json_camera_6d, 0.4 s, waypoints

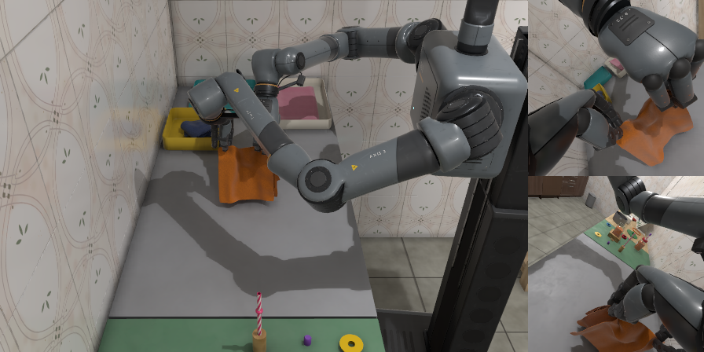R 16 -72 1370, 0 81 59, -11 58 -80, 0, tips 15 39 124, 24 51 125, 6 52 125, -13 47 121. L -103 -80 1382, 1 81 59, -10 58 -81, 0, tips 17 -42 121, 24 -56 124, 6 -57 124, -13 -52 121. Base. Camera 1734, 0 -82 -58
{"right": {"position": [0.016, -0.072, 1.370], "rotation": [0.994, 0.064, -0.087, -0.108, 0.584, -0.804], "gripper": 0.000, "thumb": [0.015, 0.039, 0.124], "index": [0.024, 0.051, 0.125], "middle": [0.006, 0.052, 0.125], "ring": [-0.013, 0.047, 0.121]}, "left": {"position": [-0.103, -0.080, 1.382], "rotation": [0.995, 0.052, -0.086, -0.100, 0.584, -0.805], "gripper": 0.000, "thumb": [0.017, -0.042, 0.121], "index": [0.024, -0.056, 0.124], "middle": [0.006, -0.057, 0.124], "ring": [-0.013, -0.052, 0.121]}, "base": [0.000, 0.000, 0.000]}

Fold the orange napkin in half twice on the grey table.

{"right": {"position": [0.014, -0.037, 1.363], "rotation": [0.994, 0.065, -0.085, -0.107, 0.621, -0.776], "gripper": 0.000, "thumb": [0.021, 0.072, 0.109], "index": [0.022, 0.032, 0.116], "middle": [0.006, 0.043, 0.121], "ring": [-0.012, 0.047, 0.121]}, "left": {"position": [-0.106, -0.047, 1.373], "rotation": [0.994, 0.064, -0.087, -0.108, 0.622, -0.776], "gripper": 0.000, "thumb": [0.020, -0.064, 0.111], "index": [0.023, -0.043, 0.118], "middle": [0.006, -0.050, 0.120], "ring": [-0.013, -0.052, 0.121]}, "base": [0.000, 0.000, 0.000]}
